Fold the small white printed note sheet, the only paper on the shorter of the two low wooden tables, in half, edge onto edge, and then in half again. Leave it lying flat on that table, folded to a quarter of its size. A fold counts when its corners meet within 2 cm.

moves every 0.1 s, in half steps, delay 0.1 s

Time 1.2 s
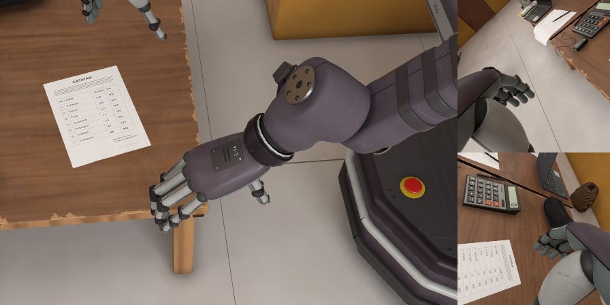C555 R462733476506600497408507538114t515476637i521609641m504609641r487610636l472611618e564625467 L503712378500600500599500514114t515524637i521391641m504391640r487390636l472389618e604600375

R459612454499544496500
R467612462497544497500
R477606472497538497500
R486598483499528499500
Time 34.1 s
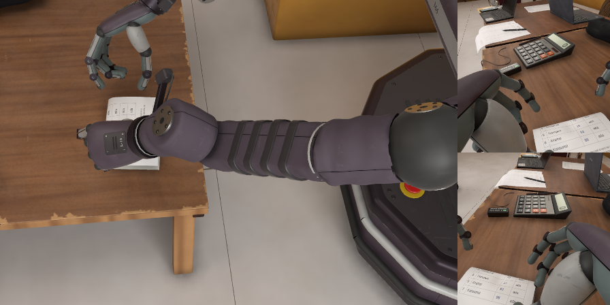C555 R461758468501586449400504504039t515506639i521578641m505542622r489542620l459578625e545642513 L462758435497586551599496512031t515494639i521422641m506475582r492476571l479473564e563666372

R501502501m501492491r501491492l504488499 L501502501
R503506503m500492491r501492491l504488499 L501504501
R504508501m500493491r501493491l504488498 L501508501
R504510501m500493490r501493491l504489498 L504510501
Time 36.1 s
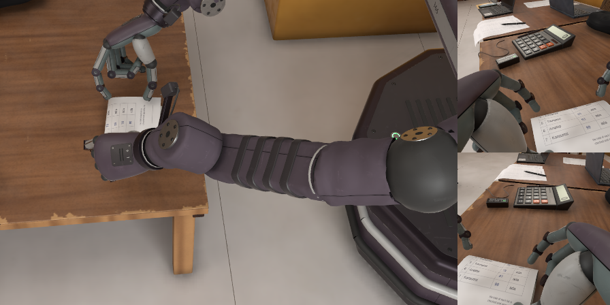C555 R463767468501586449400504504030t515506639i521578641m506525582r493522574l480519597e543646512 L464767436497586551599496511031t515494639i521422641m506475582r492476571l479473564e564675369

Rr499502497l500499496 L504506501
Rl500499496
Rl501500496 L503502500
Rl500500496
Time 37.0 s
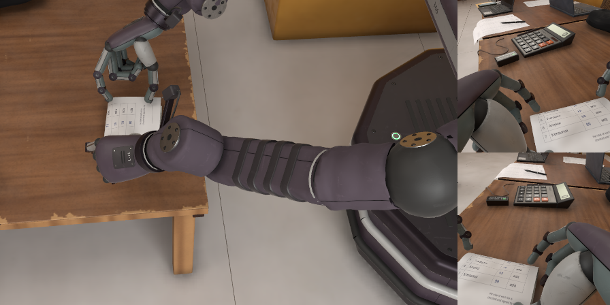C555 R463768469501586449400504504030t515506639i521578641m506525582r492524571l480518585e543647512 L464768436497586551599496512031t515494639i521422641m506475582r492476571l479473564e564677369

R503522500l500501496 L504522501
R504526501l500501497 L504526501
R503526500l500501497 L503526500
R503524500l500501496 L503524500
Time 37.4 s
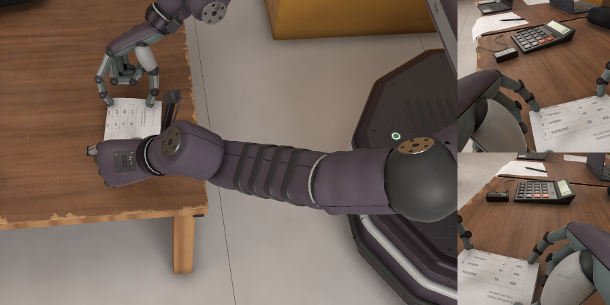C555 R464771468501586449400504504030t515506639i521578641m506525582r492524571l480519580e543650512 L465771436497586551599496511031t515494639i521422641m506475582r492476571l479473564e565680369

R503522500 L503522500
R503518500l500501496 L503518500
R501514501l500501496 L503514500
R501510501 L503510500
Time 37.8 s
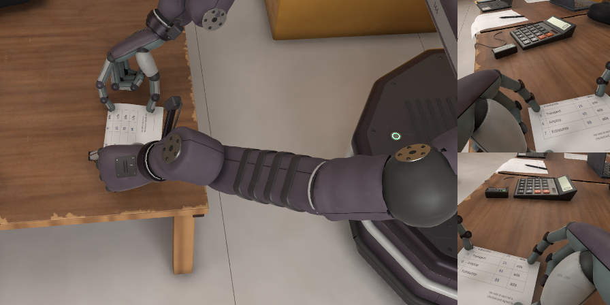C555 R464775468501586449400504504030t515506639i521578641m506525582r492524571l480520575e542653512 L465775436497586551599496511031t515494639i521422641m506475582r492476571l479473564e565683369

Rl500501497 L503508500500498500500
Rl500502497
Rt498500500l500502497 L501508501i499500499
Rl500502497 Lt498499501
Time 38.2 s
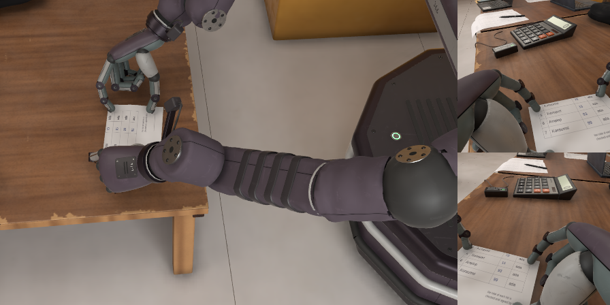C555 R464776469501586449400504504031t516506639i521578640m506525582r492524571l480522571e542654512 L465775436497586551599496512031t516494639i521422641m506475582r492476571l479473564e565684369

Rt496501501i499500501l499501497
Rl499502497 Lt497498501
Rt495502500l499502497 Lt496497500
Rt495503500i499501500l500502497 Lt496496500i500500501
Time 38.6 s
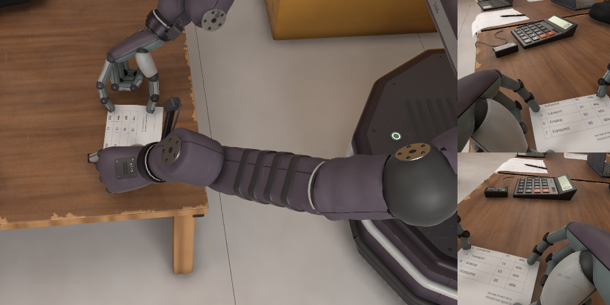C555 R464775469501586448400504504031t515505640i521577641m506525582r492524571l479524567e542654512 L465775436497586551599496512031t516494640i520422640m506475582r492476571l479473564e565684370

Lt495494499
R503506500501500499500 L501508501500500500500i501500501
R503506500500502497500 L501506501500498497500
R504506499500504497500 L501506501500496497500t496493499i502499501
R504506499500506500500t501500499i501500500l499501499 L503506503500494497500t498494500
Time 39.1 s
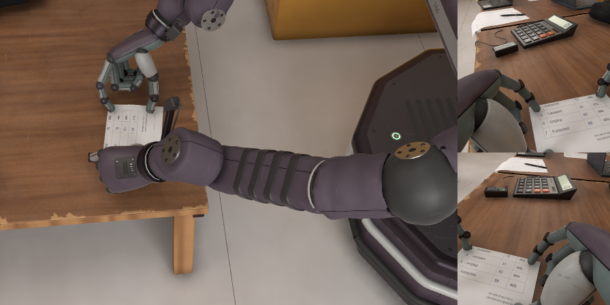C555 R464775468502586448400505505030t514506640i520578641m506525582r492524571l479526565e542654512 L465775436498586552599495513029t514493639i521423641m506475582r492476571l479473564e565683370

R506506497500508500500t502502499 L504506504499492499500t500495500i500498501
R504506496500510500500t504504499i502501499 L503506506500490500500t501497500i499498500
R504504496t503505499
Rt502503500 Lt501507500i498499499
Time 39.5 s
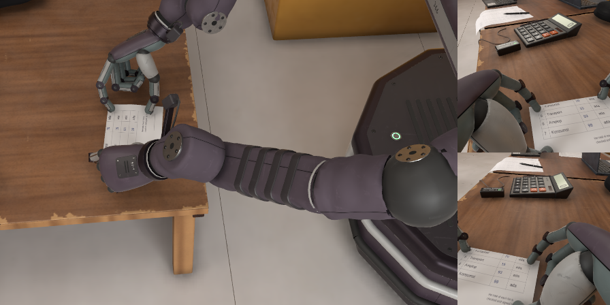C555 R464776468499585448401505509028t517508639i522578640m506525582r492524571l478527564e542653509 L465775436496586551598494517025t515489639i522423641m506475582r492476571l479473564e565684370

Rt499499501i499501501 Lt502511501i497498500
Rt498497501i497501502 Lt502514501
Rt495494501i496500502 Lt501507501i497497501
Rt494493500i495500502 Lt499498500i498496501
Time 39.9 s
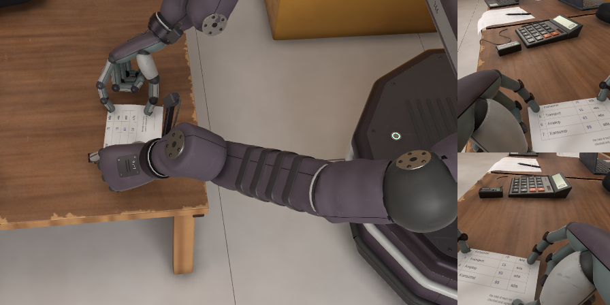C555 R464775468498585448401504510028t516508640i521577641m506525582r492524571l478527564e542653508 L465775437495585552598495518037t517500640i520423640m506475582r492476571l479473564e566686369

Rt498497500i496501501 Lt499494500i499496502
Rt500500499i498502500 Lt499494499i501496502
Rt503503499i501504499 Li502496502
Rt502502500i503505498 Li503495501
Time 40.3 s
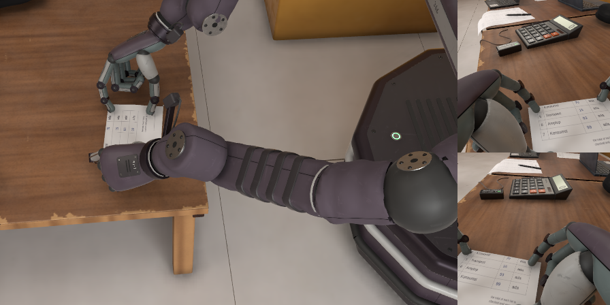C555 R464775468498585448401504510031t514505640i519577641m506525582r492524571l478527564e542652507 L465775437495585552598495518031t516495640i521423641m506475582r492476571l479473564e566686369

Ri505505498 Li502494501
R503504500501502499500i505505499 Li501493500
Rt498499500i502500500 Lt500499500i498493499
R503502497t497499500i498497501 Lt499499500i496493499
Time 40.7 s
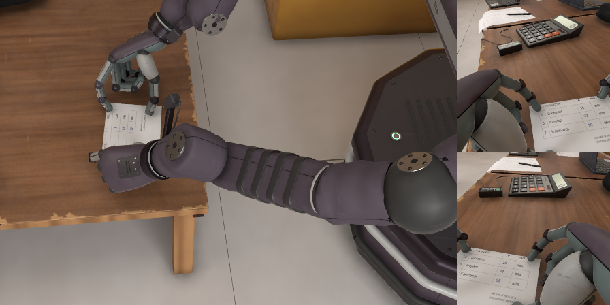C555 R464776468499586448401505511032t516506640i524582639m506525582r492524571l478527564e542653508 L465775436495585552598495518032t515495639i523421641m506475582r492476571l479473564e566686369

Rt495500500 L503504500499500499500t499498501i495496500
Ri498497501 Lt498498501i495499501
R503502500t495503500 Li496503501
Rt496505499 L503506497t500497500i498506502
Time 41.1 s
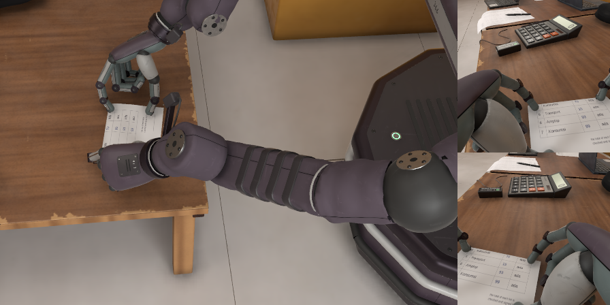C555 R464775468499586448401505511030t515507640i522579640m506525582r492524571l478527564e542652507 L465775437495585552598495518031t514493640i519419640m506475582r492476571l479473564e566686369

R500498500t498505499i499500500 L500498500500500500500
Rt500506499 Lt501502499i503503499
Rt502504500i499500500 Li505502498
Rt503501501i499500501 Li505499498
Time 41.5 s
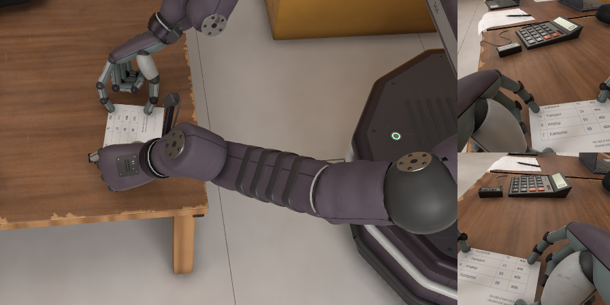C555 R464775468499586448401505511025t514511639i521578640m506525582r492524571l478527564e542652507 L465775437495585552598496518028t515492640i520423641m506475582r492476571l479473564e566686369

Rt502496501 Li501499500
Rt500494501i499501501 Li498499500
Rt499495500i500502500 Li498500501
Ri500503500
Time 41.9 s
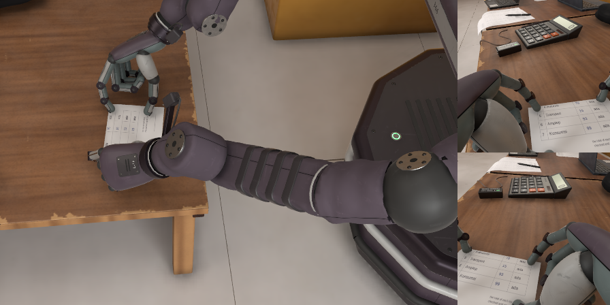C555 R464775468498586449401505511028t516508640i520577641m506525582r492524571l478527564e542652506 L465775437495585552598495518031t515494639i522422640m506475582r492476571l479473564e566686369

Rt499499500i501503499
Ri501503499 Li499500500
R503502500 L503502500
R504504501i500499500 L504506499499498499500
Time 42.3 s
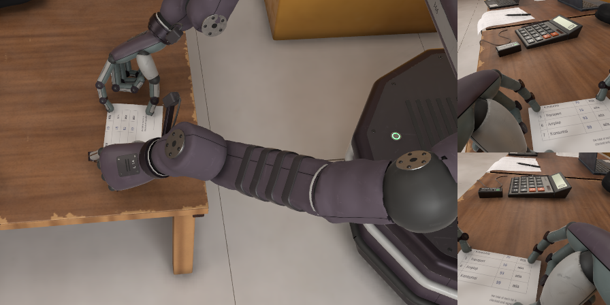C555 R464775468498586449401505511032t515506640i521580640m506525582r492524571l478527564e542652506 L465775437495585552598495518031t515494639i521422641m506475582r492476571l479473564e566686369

Rt499501500 L506506497
R504504501
Rt498502500i499498501 L504506499500500497500
Rt497503499i499496501 Li499501500
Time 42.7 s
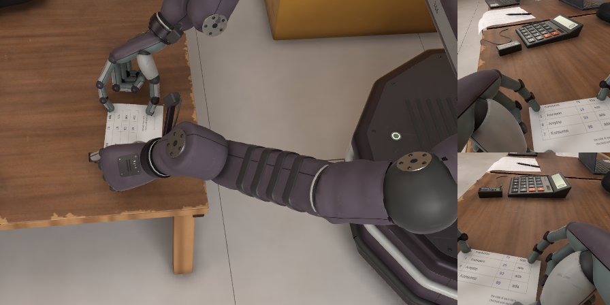C555 R464776468498586448401505511031t516506640i522579640m506525582r492524571l478527564e542652507 L465775437495586551598495518031t515494639i521421641m506475582r492476571l479473564e566686369

Rt496505499i499495501 Li499502500
Rt497505499i498494500 Li498503500
Rt498503500
Rt499501500 Li498504500
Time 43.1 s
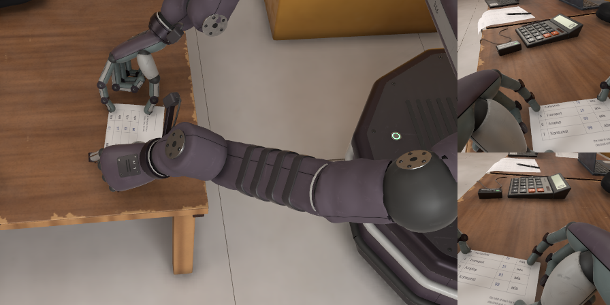C555 R464775468498586448401504511026t514510639i521576641m506525582r492524571l478527564e542652507 L465775437495586552598495518031t515494639i521422640m506475582r492476571l479473564e566686369

R504506501
L504504499
R504496501 L504496499
R503484503500498497500 L503486497
R500470503500496497500t501495501i501504500 L500470497499502499500i499501501
R496454504i502506500 L496456496500504500500i500498501
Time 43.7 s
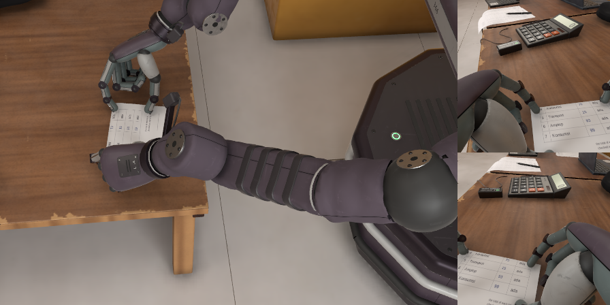C555 R464775468499586448401505511024t513510639i519573641m506525582r492524571l478527564e542652507 L465775436496586551598494518029t515494639i520425640m506475582r492476571l479473564e566685369

R494450503500496500500i502505499 L494452497i501497500
Rt501499500i500501500 L497466497500504500500
hold
R500492500
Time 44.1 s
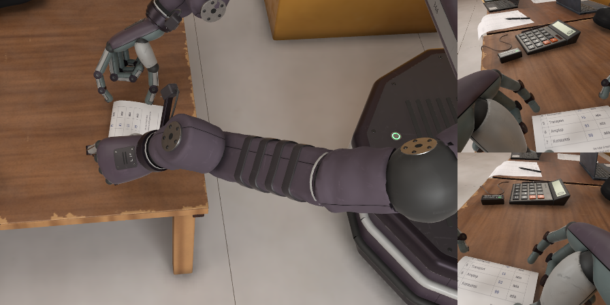C555 R464768469500586448401505509032t515505640i521579641m506525582r492524571l478527564e543647510 L465768436497586552599494516031t515494639i520422641m506475582r492476571l479473564e565679368

Ri500499500
hold
R500496500 L500496500
R499486501500498500500 L499486499
R497478500 L497480497500502500500
